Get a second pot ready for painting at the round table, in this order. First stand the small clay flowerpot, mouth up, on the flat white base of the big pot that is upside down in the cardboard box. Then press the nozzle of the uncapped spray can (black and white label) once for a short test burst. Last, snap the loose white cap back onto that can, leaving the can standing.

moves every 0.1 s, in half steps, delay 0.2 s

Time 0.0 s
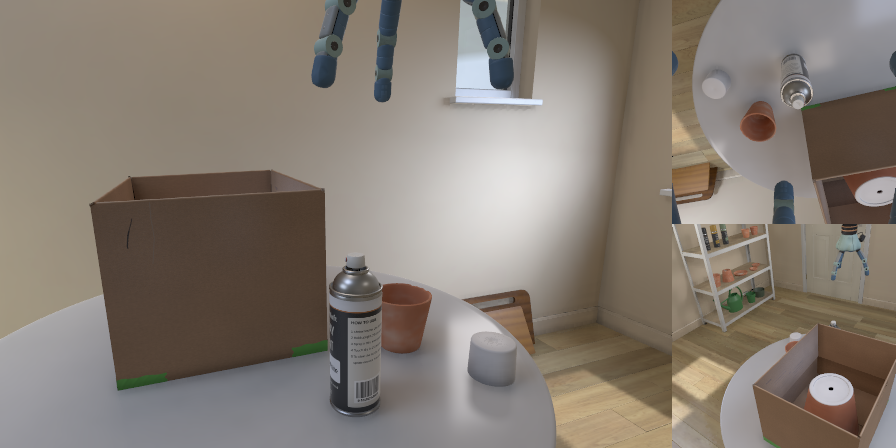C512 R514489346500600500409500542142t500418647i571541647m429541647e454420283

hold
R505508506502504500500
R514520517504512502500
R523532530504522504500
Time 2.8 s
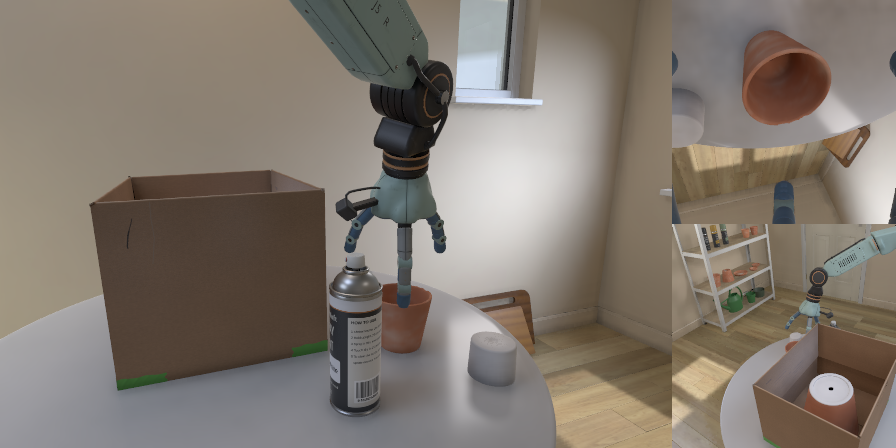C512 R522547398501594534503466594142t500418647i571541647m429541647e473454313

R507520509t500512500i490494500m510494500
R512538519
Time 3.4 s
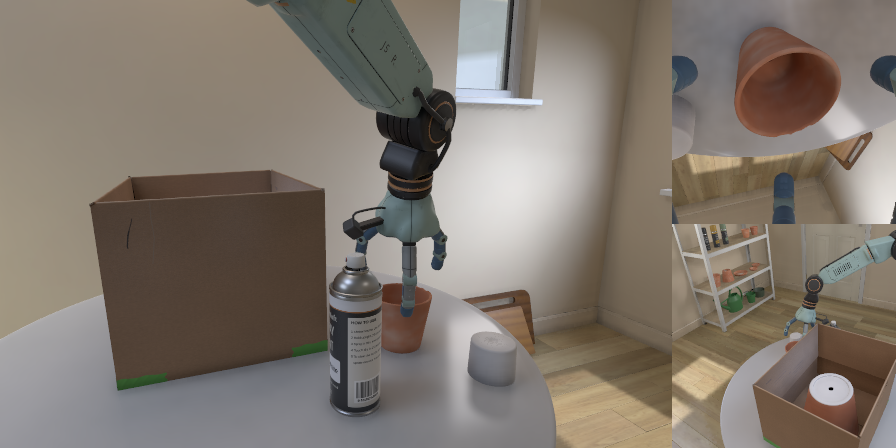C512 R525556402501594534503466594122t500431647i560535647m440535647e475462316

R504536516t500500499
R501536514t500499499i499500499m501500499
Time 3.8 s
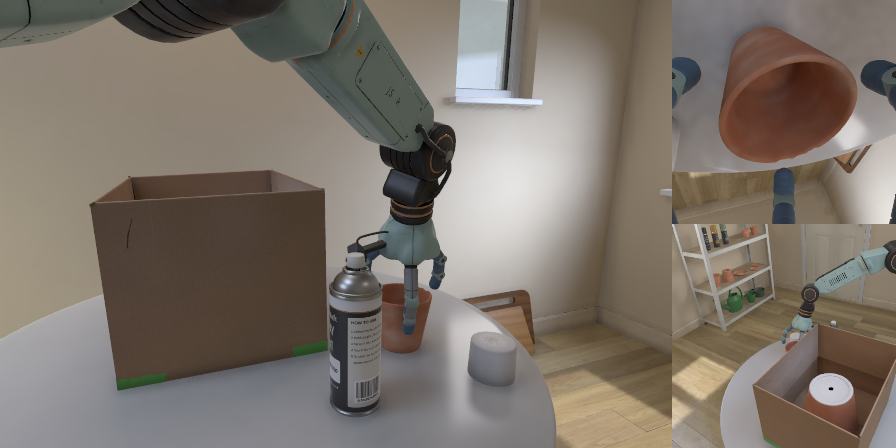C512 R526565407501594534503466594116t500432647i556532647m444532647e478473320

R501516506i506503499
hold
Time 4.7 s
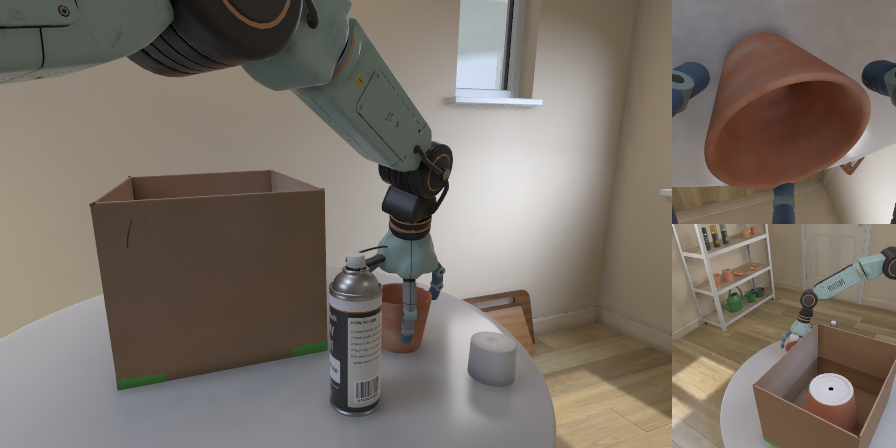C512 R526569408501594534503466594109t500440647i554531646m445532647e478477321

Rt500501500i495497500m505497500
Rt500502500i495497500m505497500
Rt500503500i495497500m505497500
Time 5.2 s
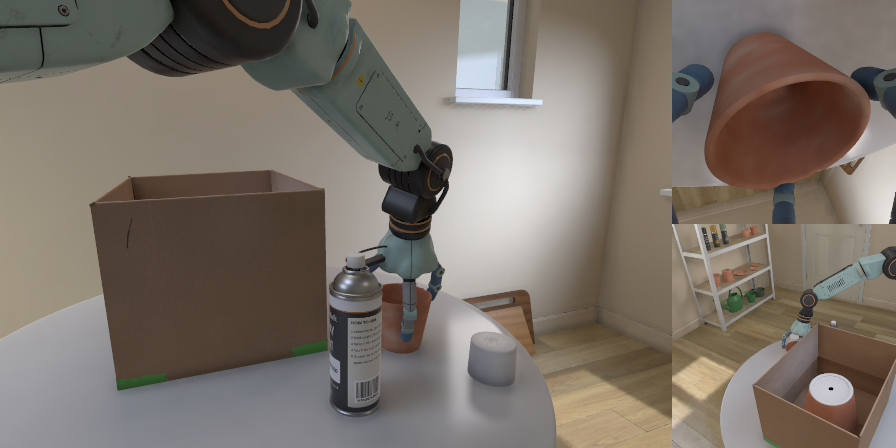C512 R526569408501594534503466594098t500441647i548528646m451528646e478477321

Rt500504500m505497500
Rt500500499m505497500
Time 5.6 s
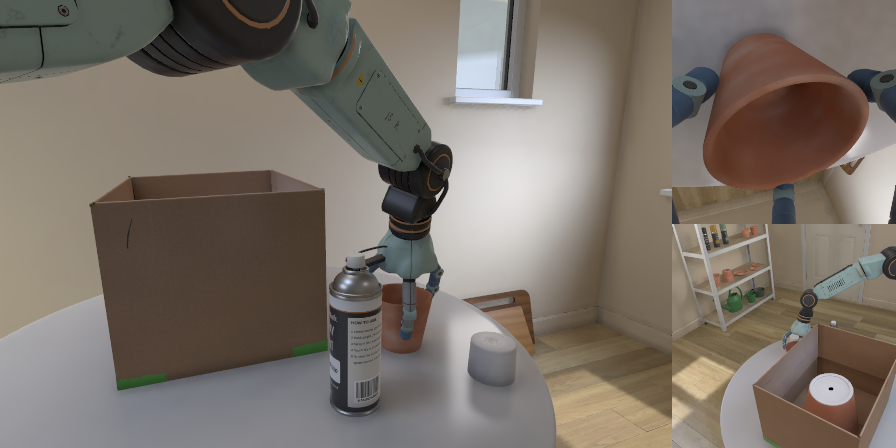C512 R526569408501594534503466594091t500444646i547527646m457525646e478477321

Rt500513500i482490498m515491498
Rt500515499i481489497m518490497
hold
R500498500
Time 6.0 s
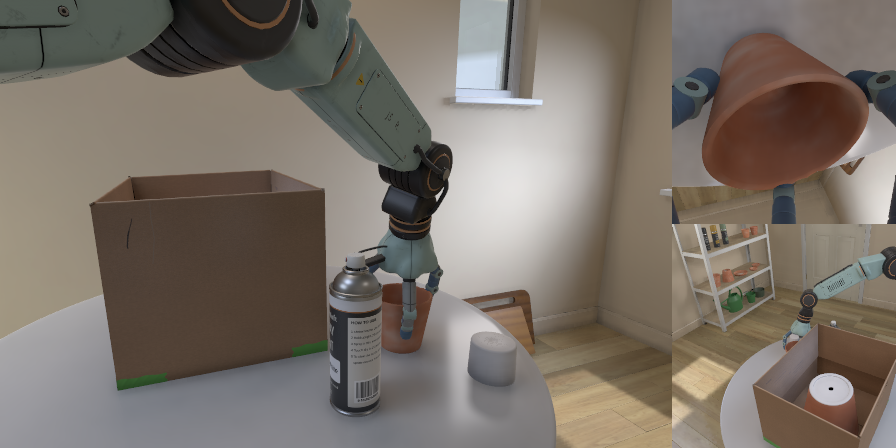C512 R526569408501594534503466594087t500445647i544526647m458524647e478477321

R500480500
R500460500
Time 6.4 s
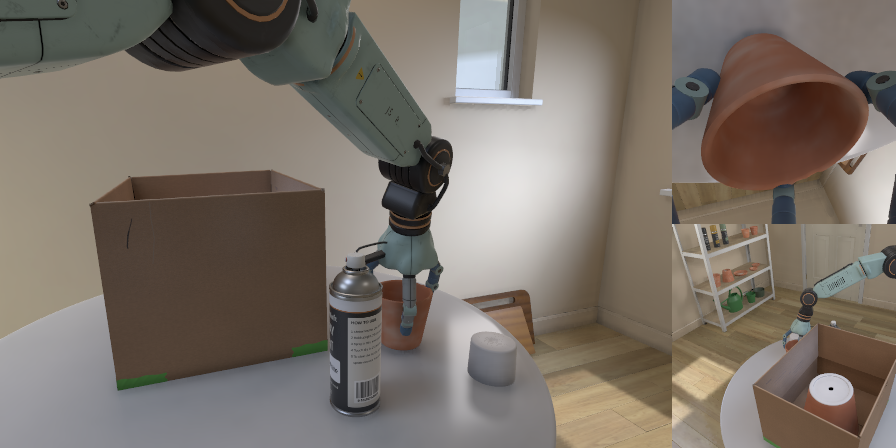C512 R526566408501594534503466594087t500446647i544525646m458524647e478476321

R500456500
hold
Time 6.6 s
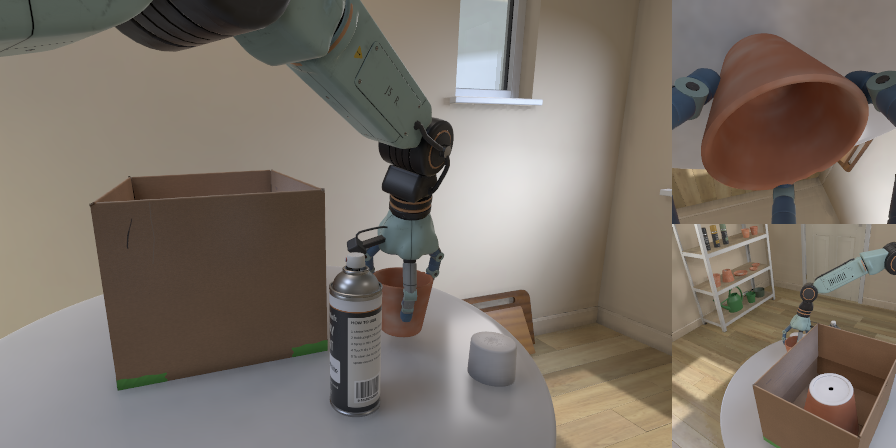C512 R526560408501594534503466594087t500446647i544525646m458524647e477473320

hold
hold
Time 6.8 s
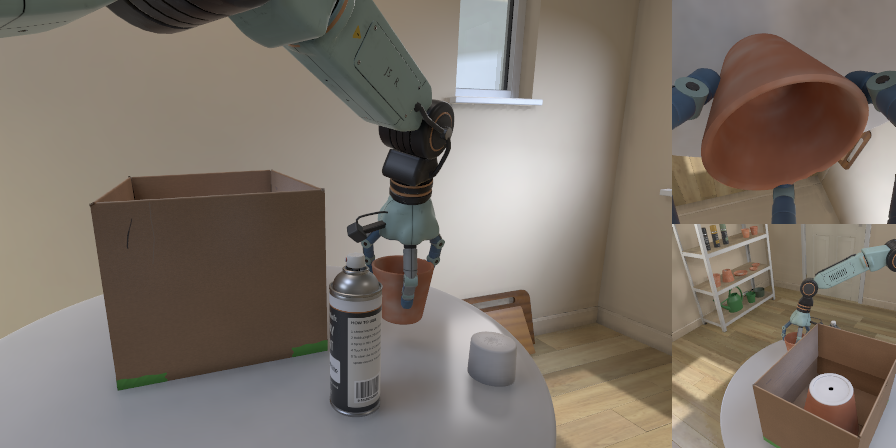C512 R526556408501594534503466594087t500446647i544525646m458524647e477470320

R496474496
R489444493
R485418491
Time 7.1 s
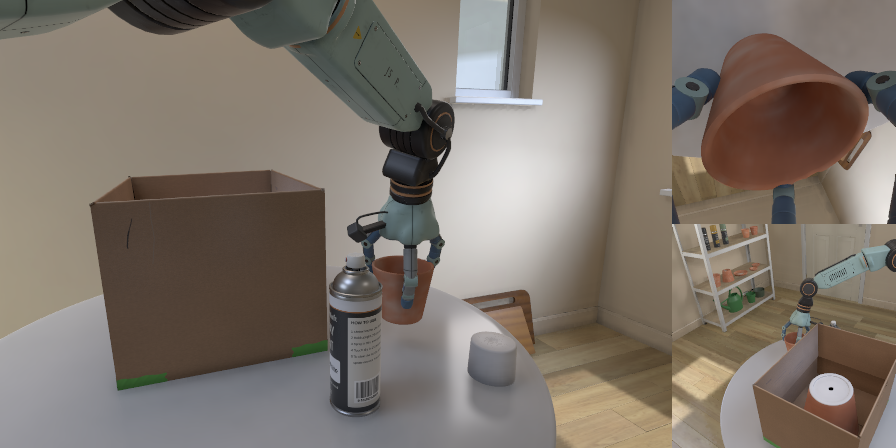C512 R526557408501594534503466594087t500446647i544525646m458524647e477470320

R483404490
R483398490
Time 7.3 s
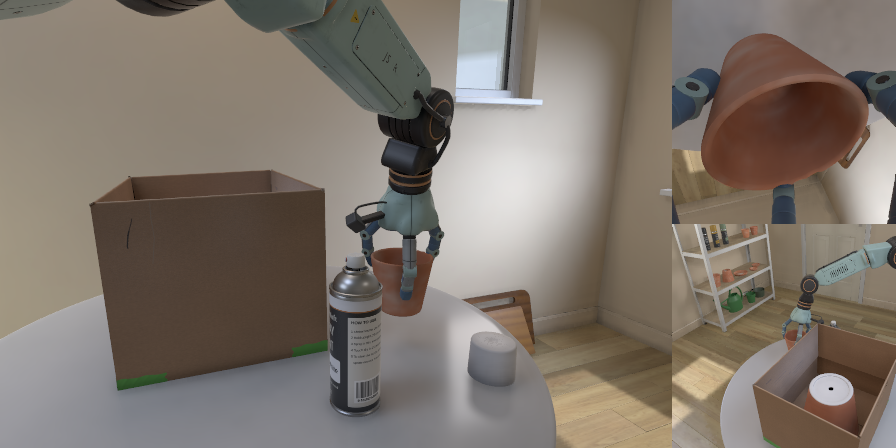C512 R525551407501594534503466594087t500446647i544525646m458524647e476466318

R481394490
R481394488500502500500
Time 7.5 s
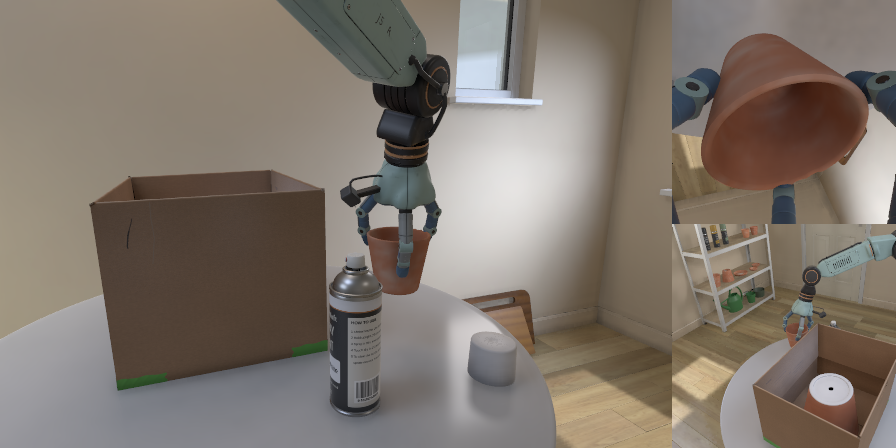C512 R524541406501594534503466594087t500446647i544525646m458524647e474460316

R483396488
R483396490
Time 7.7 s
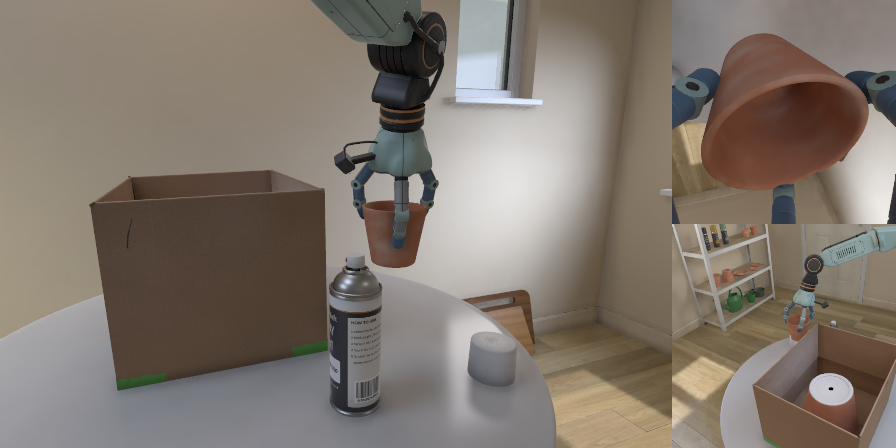C512 R521529405501594534503466594087t500446647i544525646m458524647e471453314

R481396490i483489498m517490497
R479396490498500500500
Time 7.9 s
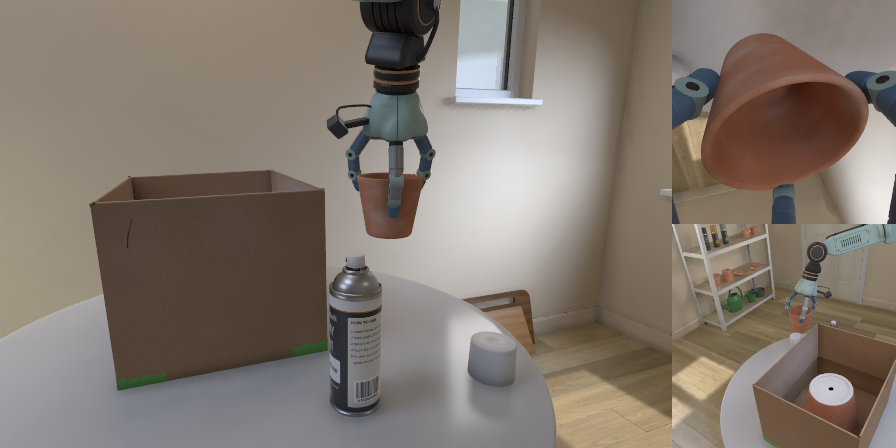C512 R520518404502594535504465594087t500446647i544525646m458524647e469448311

R471398493
R450420503
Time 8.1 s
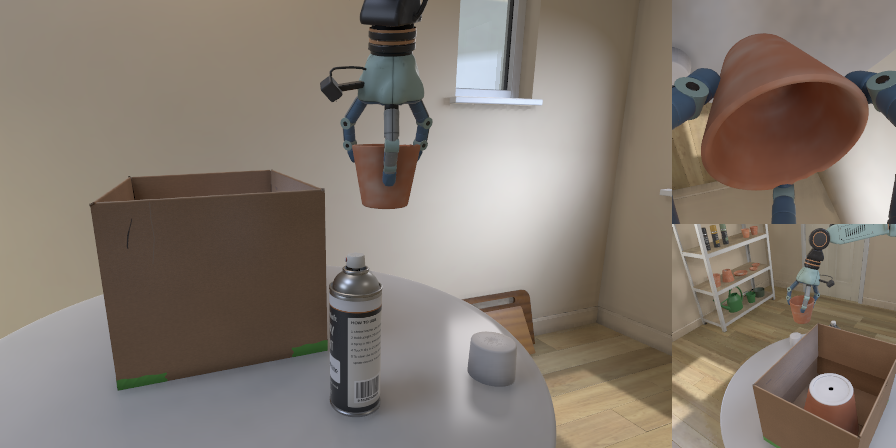C512 R518507403502594535504465594087t500446647i544525646m458524647e467445309

R427442515500502500500
R410472527
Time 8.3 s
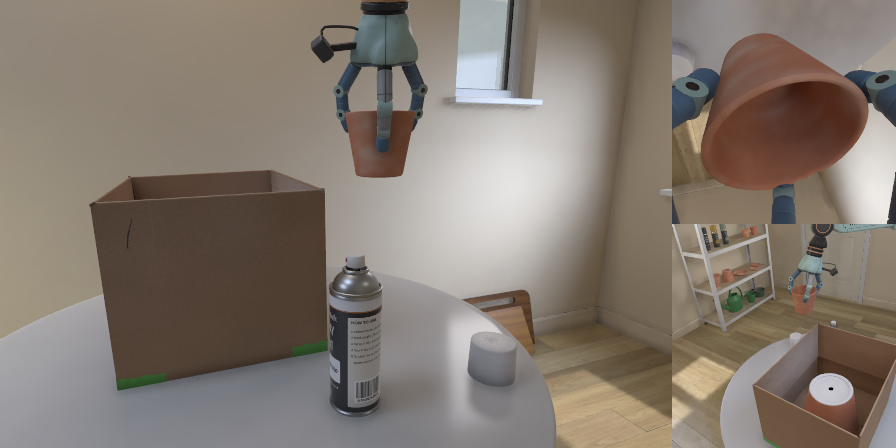C512 R515495402502594534504466594087t500445647i544525647m458524647e465442308

R405500533
R407516537
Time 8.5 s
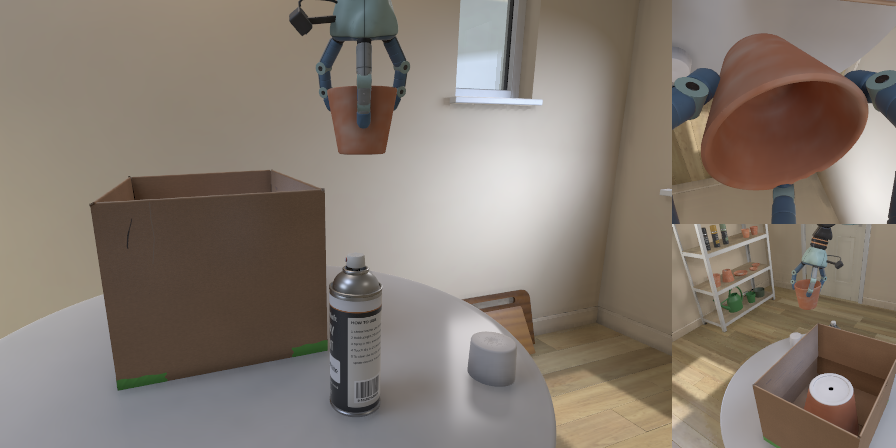C512 R507489404502594534505466594087t500445647i544525647m458524647e461439308

R407524541
R410530543
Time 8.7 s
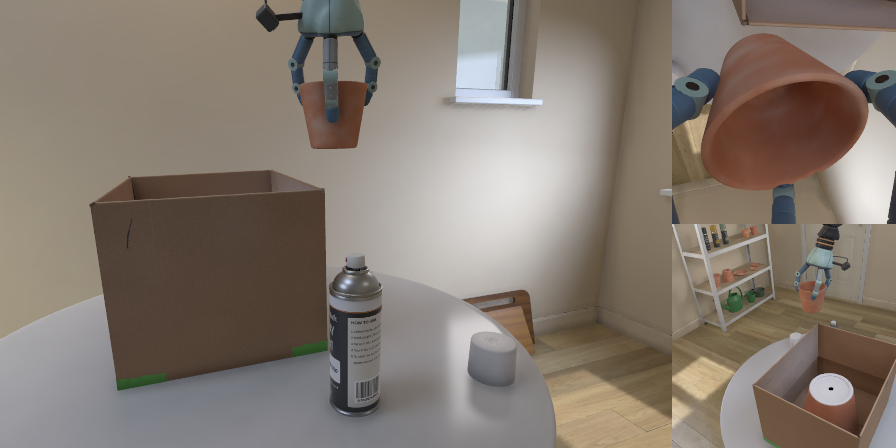C512 R496489407502594534505466594087t500445647i544525647m458524647e456437308

R410534545
R410534545
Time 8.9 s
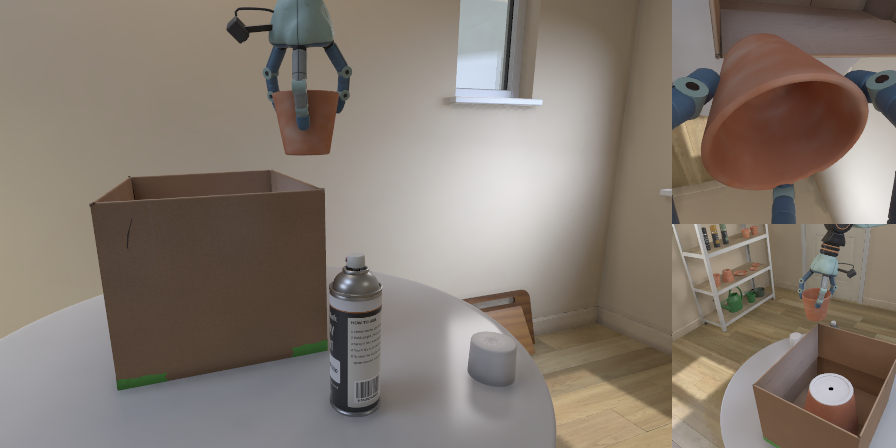C512 R486491411503594534505466594087t500445647i544525647m458524647e452436309

R412534543500502500500
R412534543
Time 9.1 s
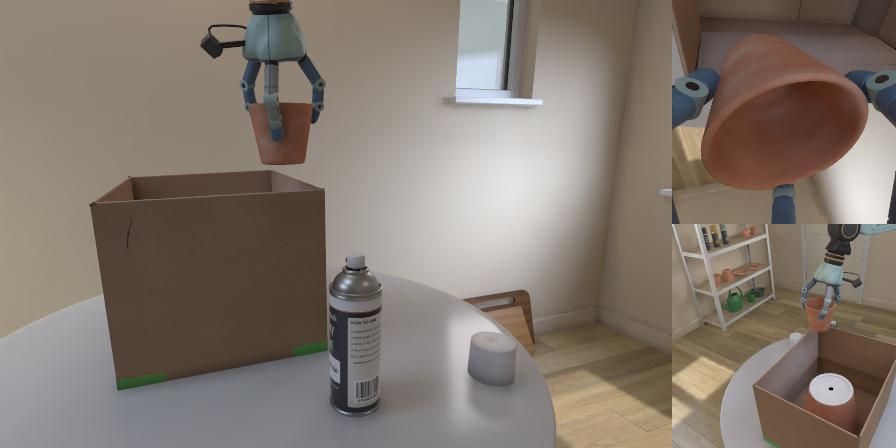C512 R476495416503594534505466594087t500445647i544525647m458524647e448438312

R412532543
R410534545500500502500
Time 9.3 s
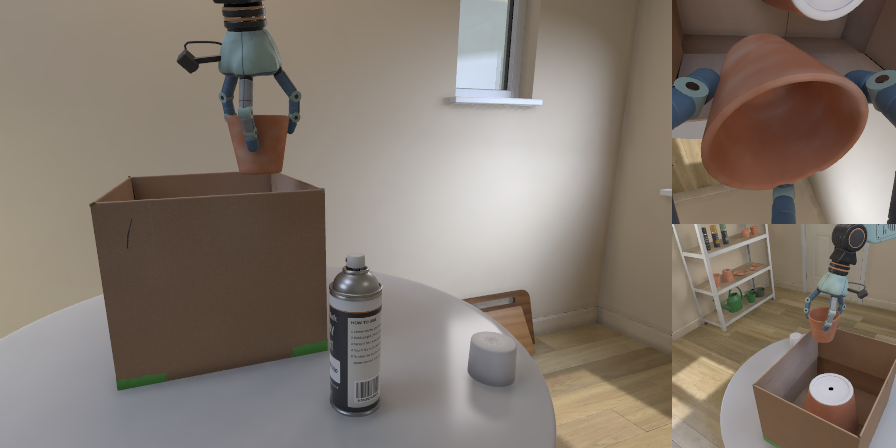C512 R466499421503594533505466594087t500445647i544525647m458524647e444440315

R412536545
R419540540
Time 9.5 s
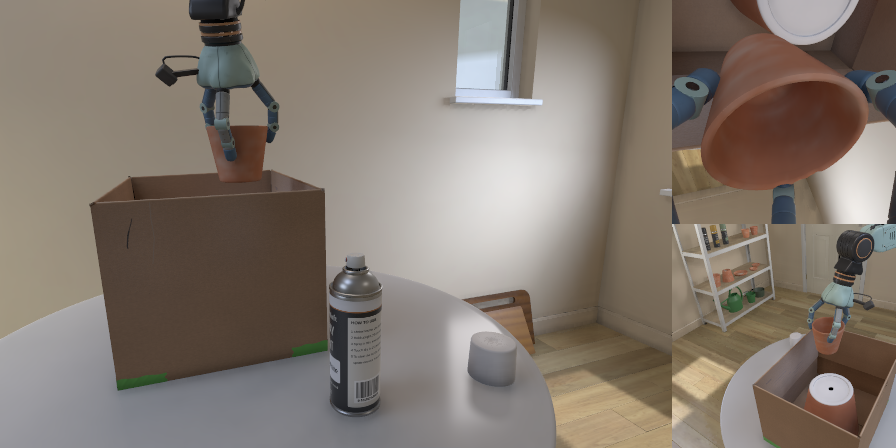C512 R457503426503594533506467594087t500445647i544525647m458524647e441442319

R429546533500500500500
R458548520
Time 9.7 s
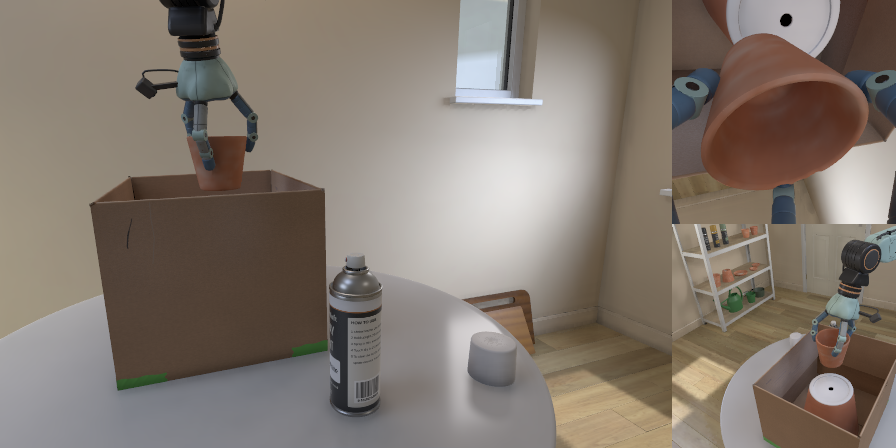C512 R447507431503594533506467594087t500445647i544525647m458524647e437447323

R489542507
R500524500
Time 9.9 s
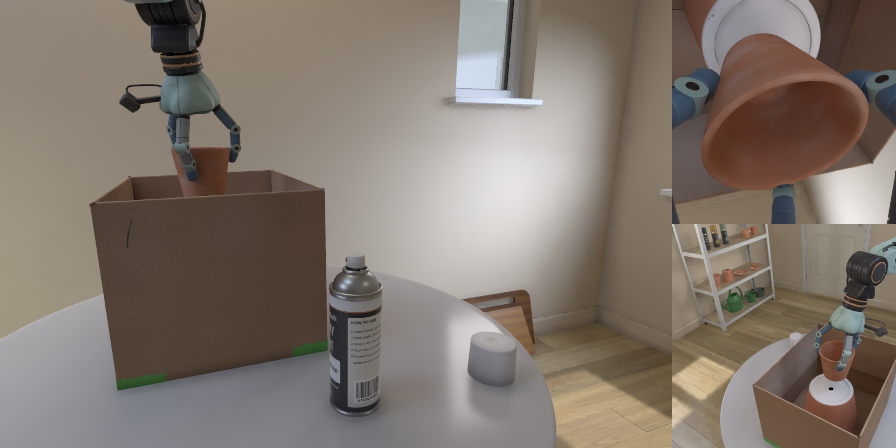C512 R438512434503594533506467594087t500445647i544525647m458524647e433452327

hold
hold
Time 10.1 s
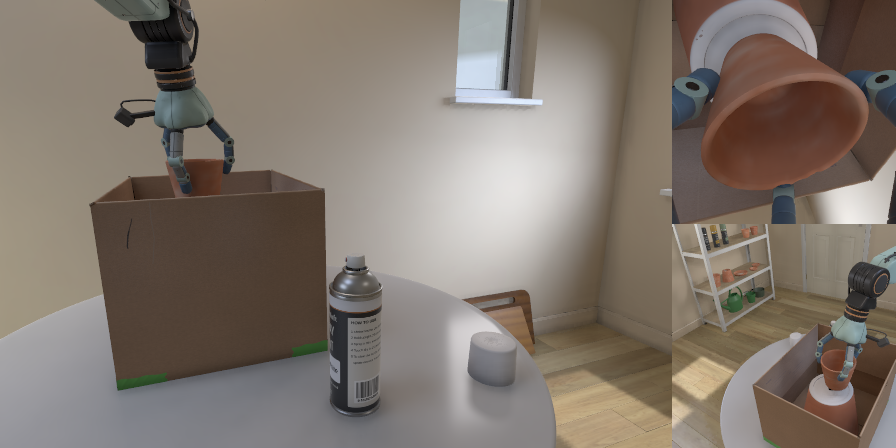C512 R437517435503594533506467594087t500445647i544525647m458524647e432454328

hold
R502500500i483489497m516489497
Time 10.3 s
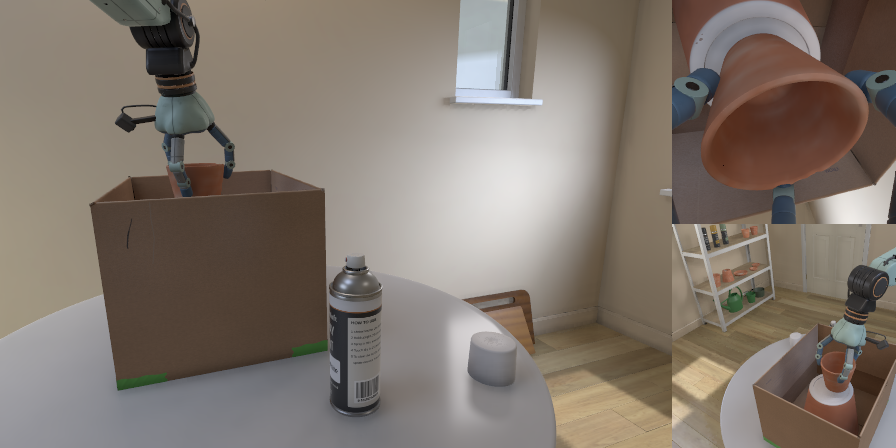C512 R437518435503594533506467594087t500445647i544525647m458524647e432453328

hold
hold
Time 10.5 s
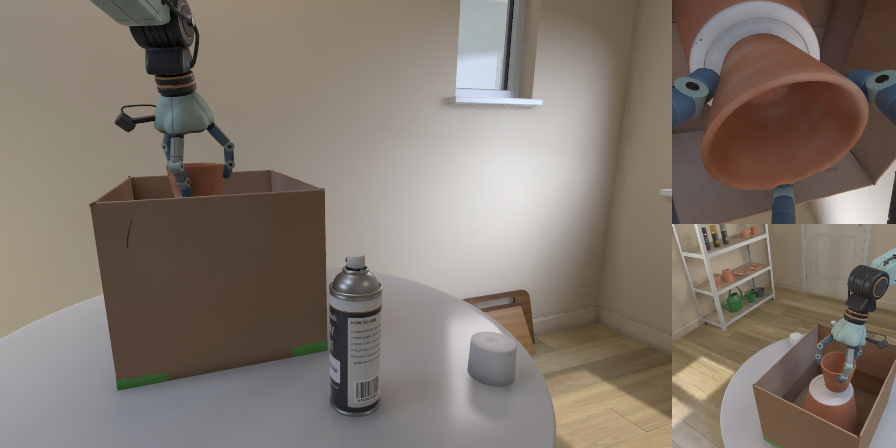C512 R437518435503594533506467594087t500445647i544525647m458524647e432453328

hold
hold
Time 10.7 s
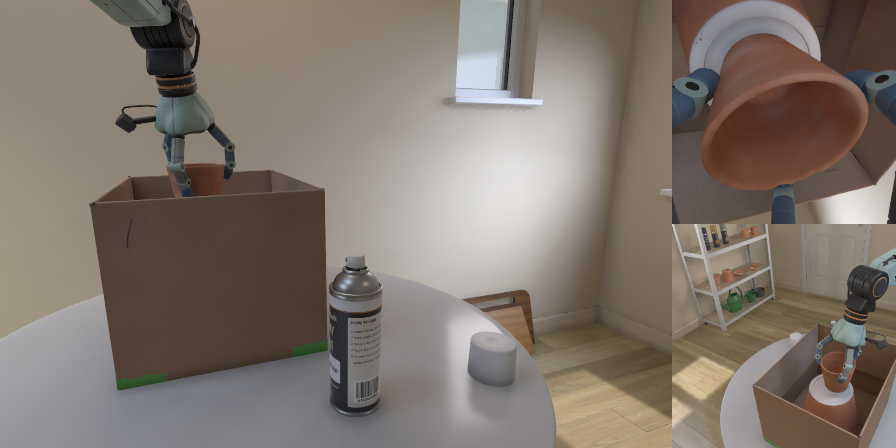C512 R437518435503594533506467594087t500445647i544525646m458523647e432454328

R509508505
R517516510
R517520510
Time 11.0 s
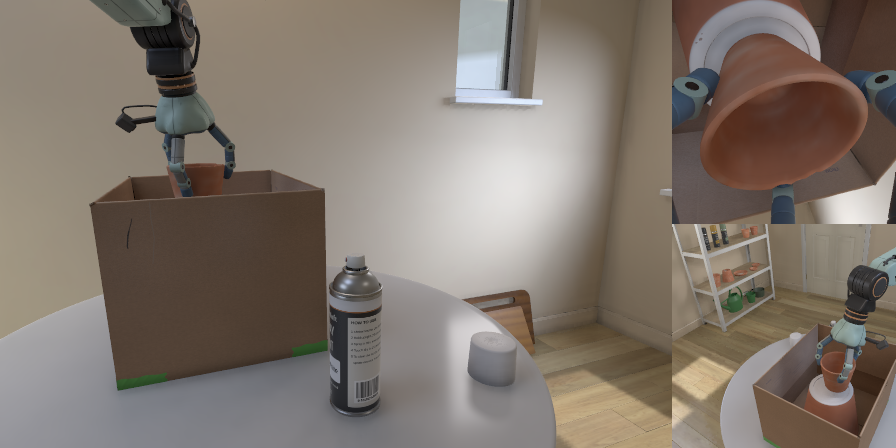C512 R437518435503594533506467594087t500445647i544525646m458523647e432454328

R513518509
R506516503
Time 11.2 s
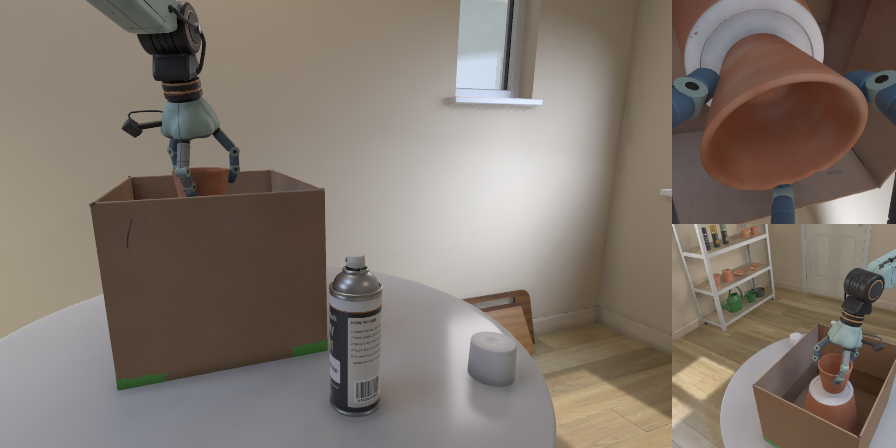C512 R439521437503594533506467594087t500445647i544525646m458523647e433456329

R502512500
R500506500
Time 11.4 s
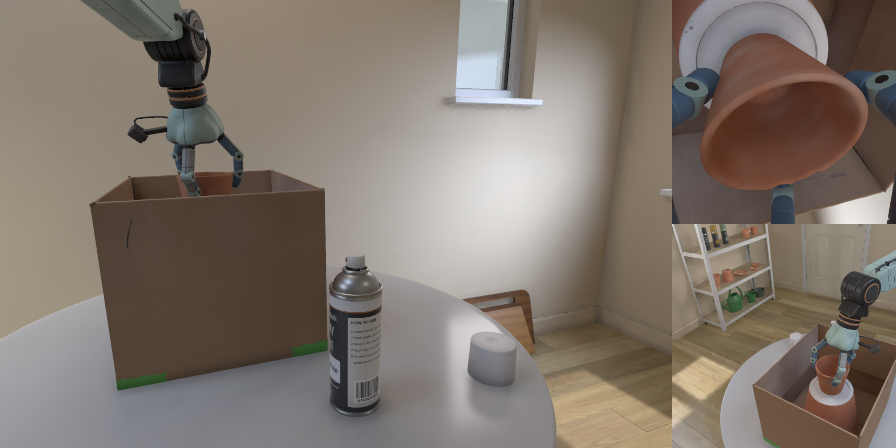C512 R440523438503594533506467594087t500445647i544525646m458523647e434458330

hold
hold
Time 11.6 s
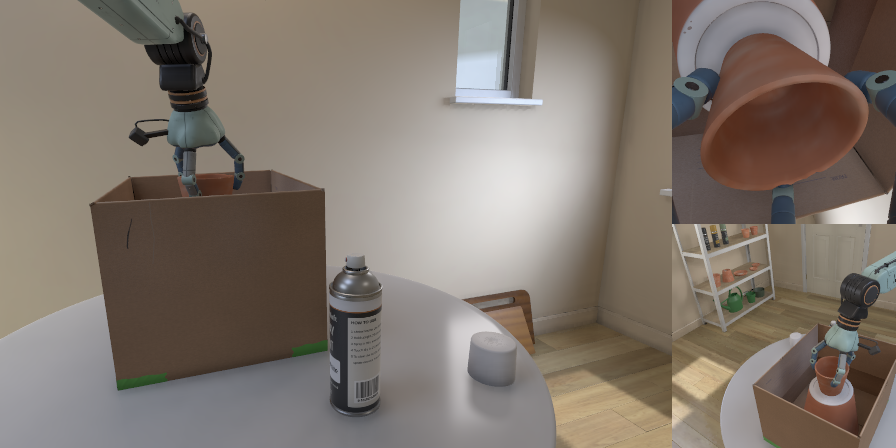C512 R440524438503594533506467594087t500445647i544525646m458524647e434458330

R500502500t500511500i488491499m513492498
R500500500t500504500i496497500m504497500
Rt500499500i501501500m499501500
Rt500497500i503502500m497502500
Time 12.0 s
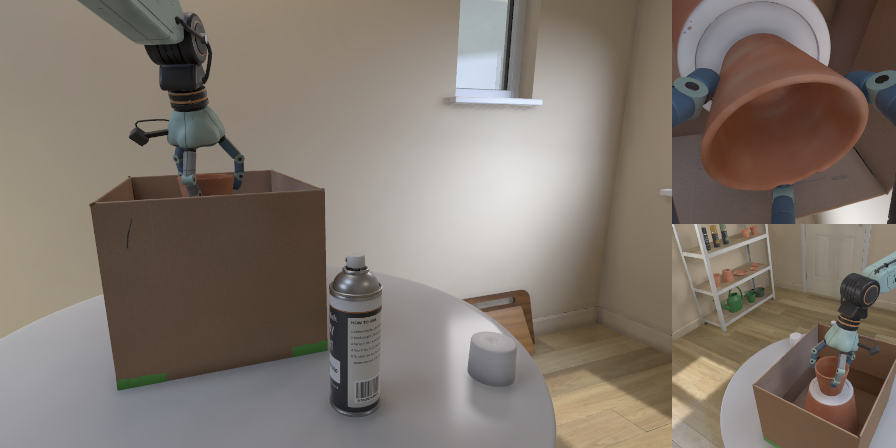C512 R440524438503594533506467594088t500445647i544525647m457524647e434458330

Rt500495500i504502500m496502500
Rt500486500i512507500m486509500
Rt500491500i510506500m488507500
Rt500496500i507504500m492505500
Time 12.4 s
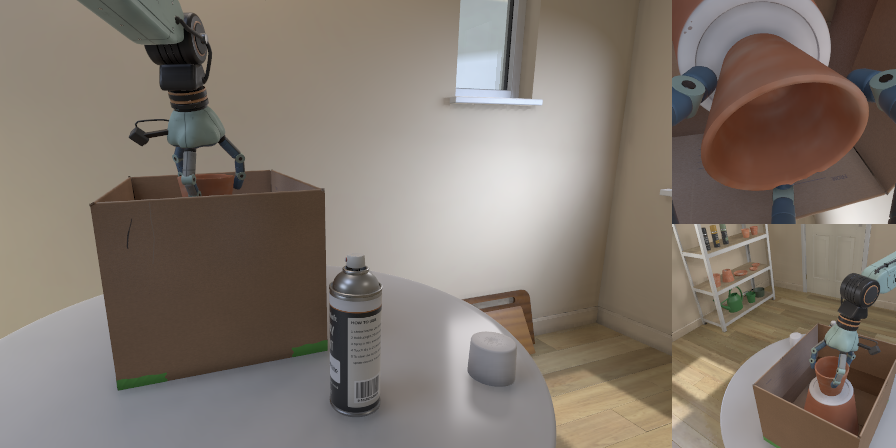C512 R440524438503594533506467594093t500442647i547527647m455525647e434458330

R498498498t500502500
hold
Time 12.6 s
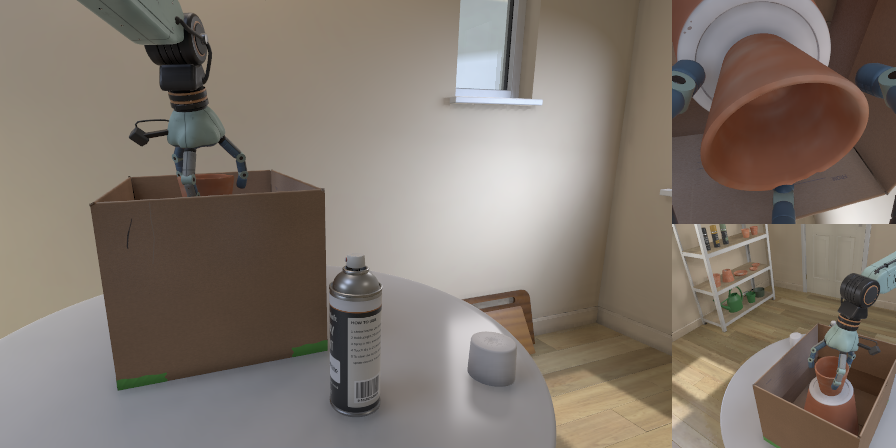C512 R440524438503594533506467594112t500433647i554531647m446531647e434458330

hold
hold
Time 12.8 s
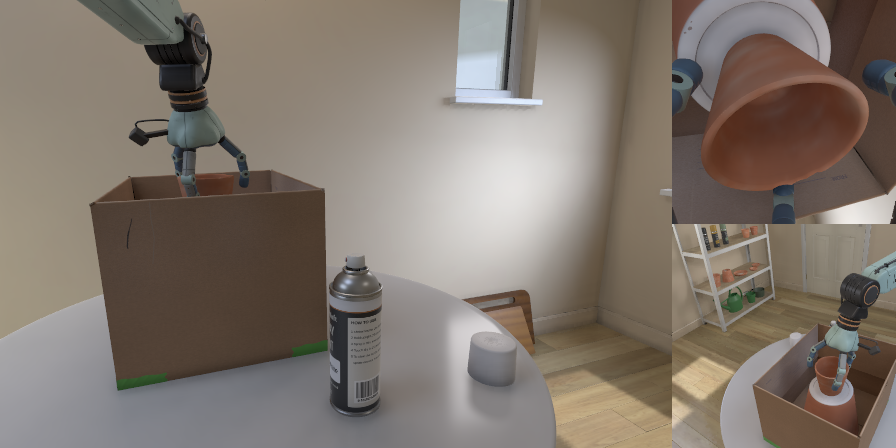C512 R440524437503594533506467594114t500434647i556532647m444532647e434458330

hold
R500490500
R500482500
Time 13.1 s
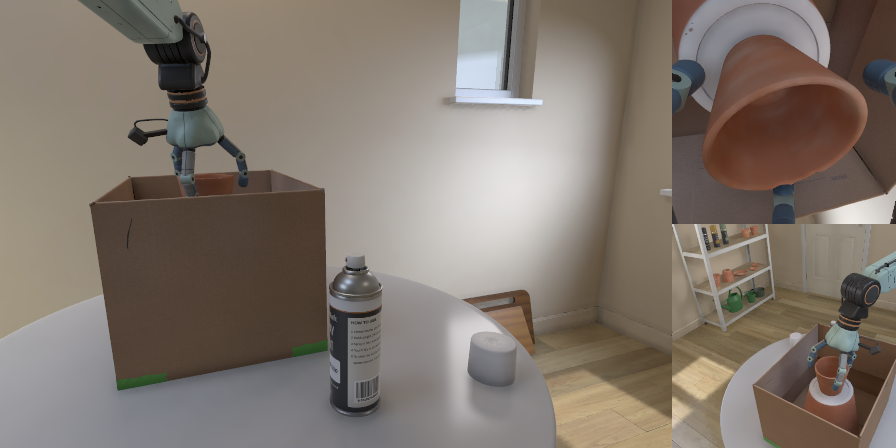C512 R440523437503594533506467594114t500435647i556532647m444532647e434458330

R500474498
R500466498
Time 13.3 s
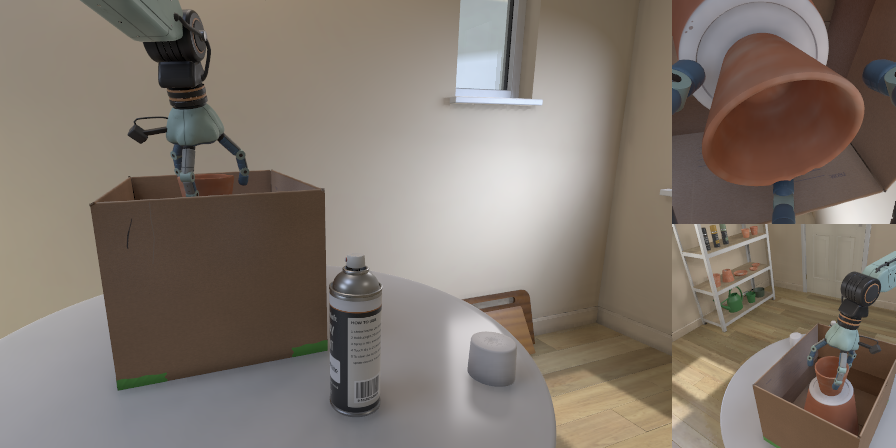C512 R440522437503594533506467594114t500435647i556532647m444532647e434458330

R501452492
R506440483498502502500
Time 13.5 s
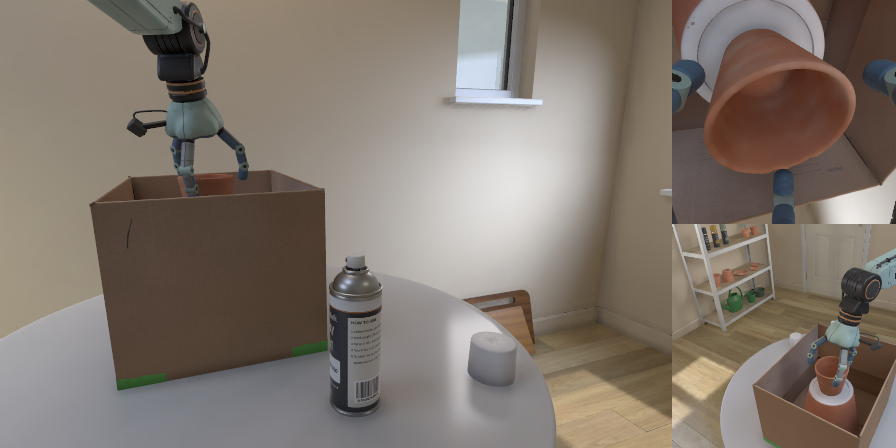C512 R440519437503594533506467594114t500435647i556532647m444532647e434457330

R521440464494502505500
R537450444491502507500
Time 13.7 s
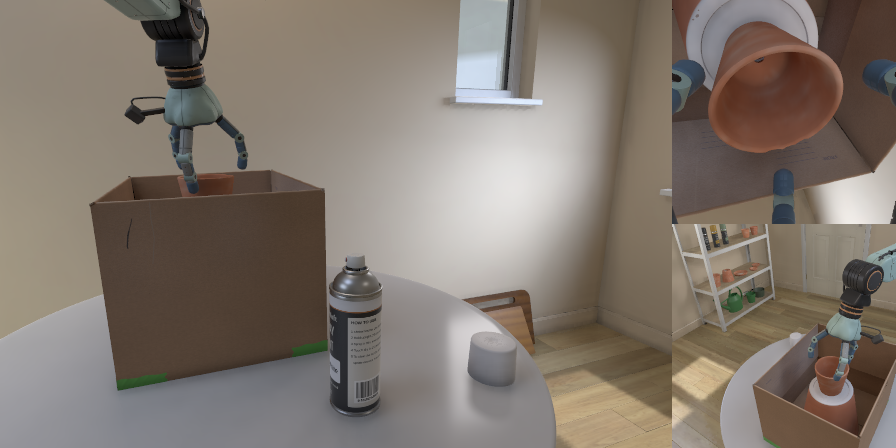C512 R440513436503594533506467594114t500435647i556532647m444532647e434456329

R550466431487504509500
R557478422485506509500
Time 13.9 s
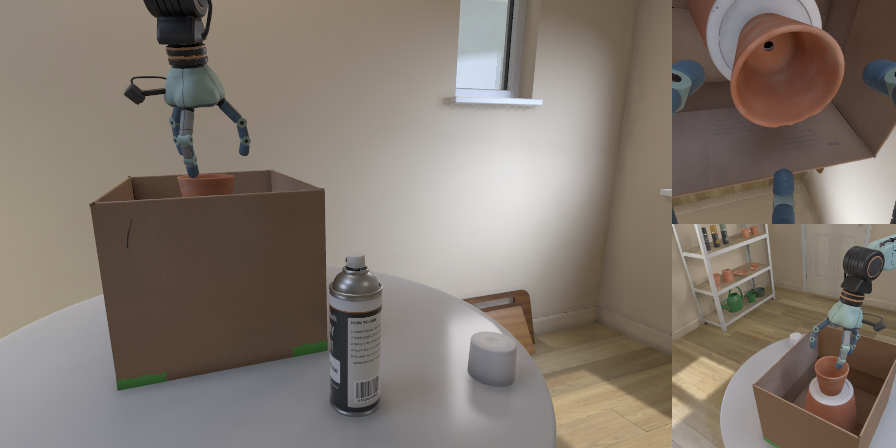C512 R443507432501595531508469595114t500435647i556532647m444532647e435452326

R559490420485506509500
R558496418485506509500
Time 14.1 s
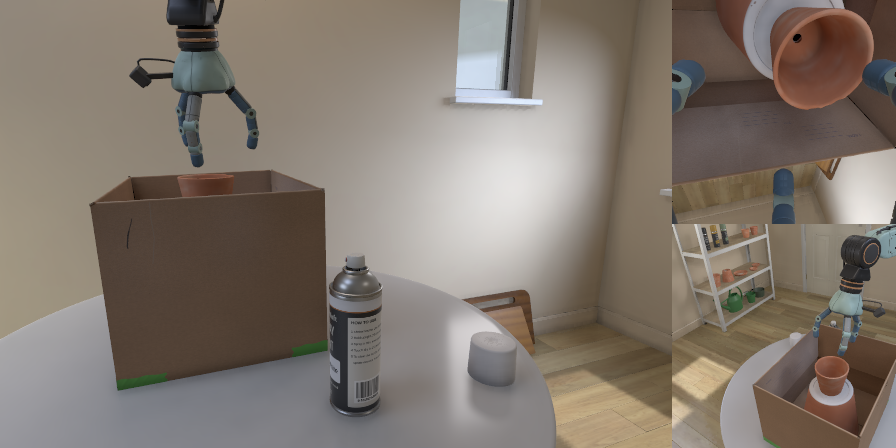C512 R449504423498596526511474596114t500435647i556532647m444532647e438446322

R559500420485504509500
R561502420485504509500
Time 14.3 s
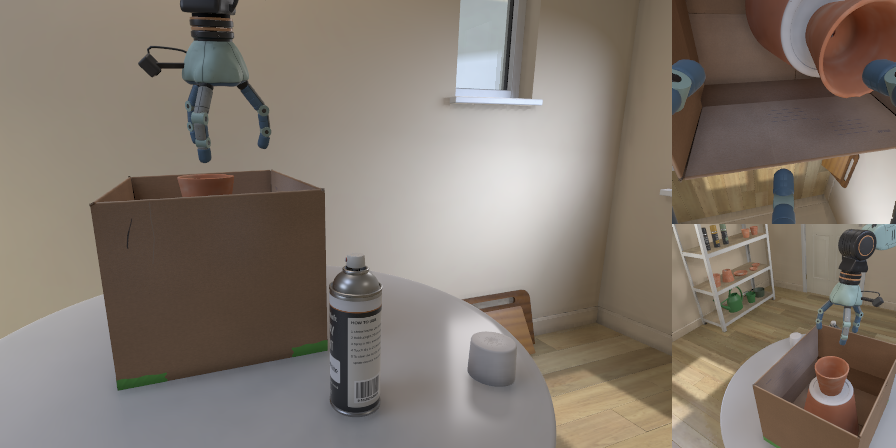C512 R455503414495598521514480597114t500435647i556532647m444532647e441440317

R561508420485504509500
R559514420485506509500
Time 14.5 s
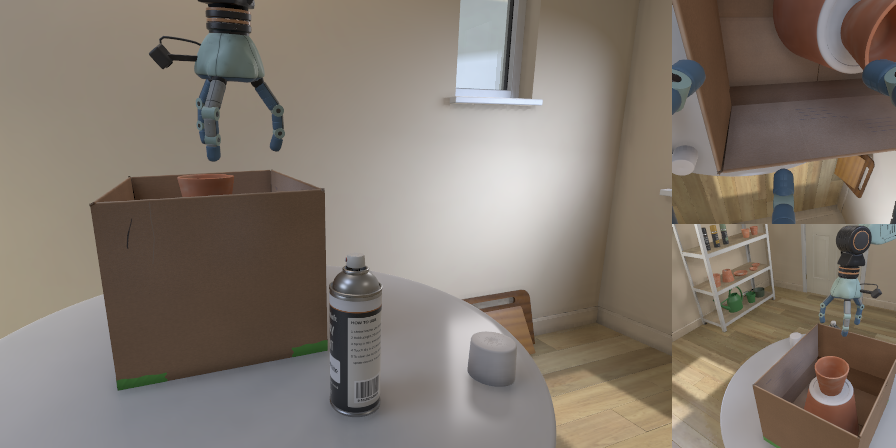C512 R462503405492598516516485598114t500435647i556532647m444532647e444436312

R559522420485506509500
R557528422485504509500
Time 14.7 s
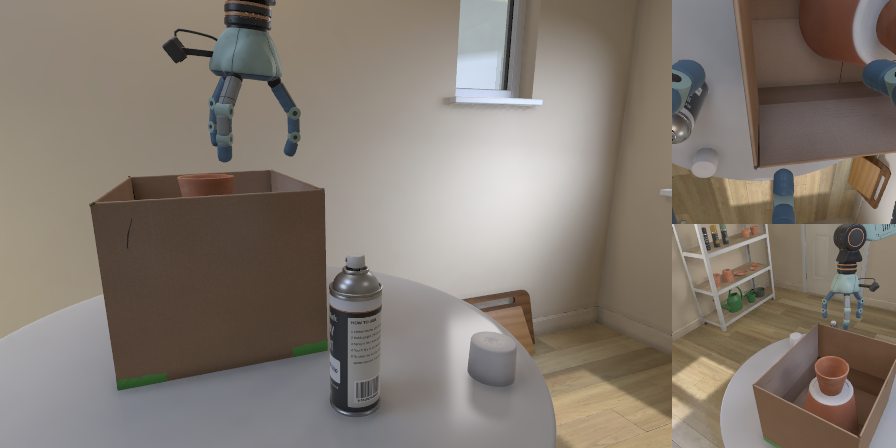C512 R469504396489599511518491598114t500435647i556532647m444532647e447433308

R555534426485504509500
R555536426485506509500
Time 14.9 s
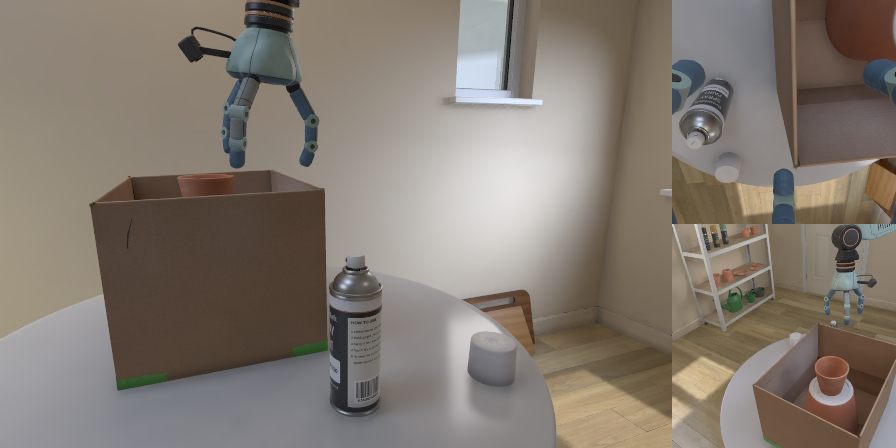C512 R475506388485599507520496598114t500435647i556532647m444532647e450431305

R553536429485506507500
R550536433487504507500
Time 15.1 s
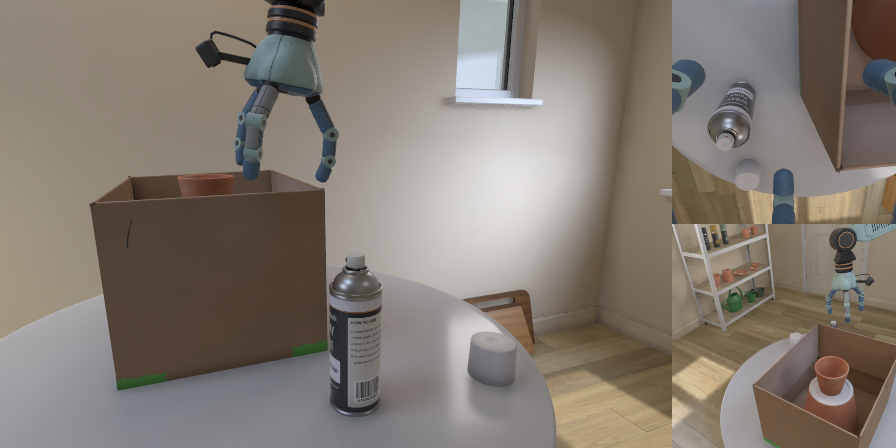C512 R481510379481598502522503598114t500435647i556532647m444532647e453431303

R534538457490502505500
R516536478
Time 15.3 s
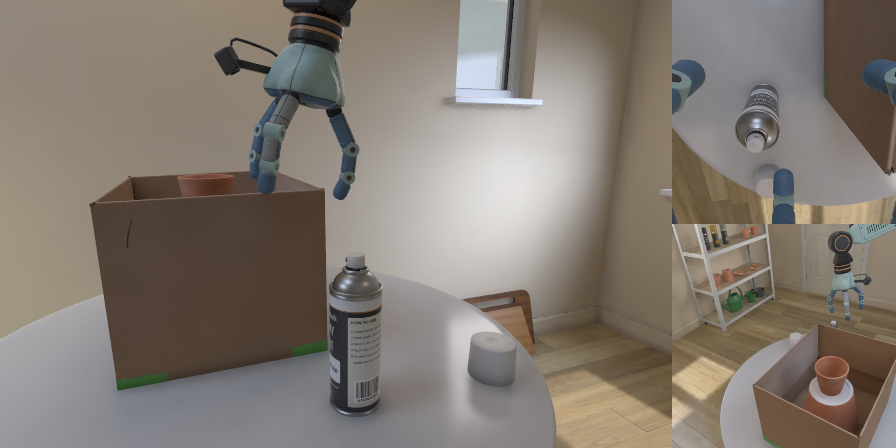C512 R487514371478598497524508597114t500435647i556532647m444532647e456431301

R503522494498500500500
hold
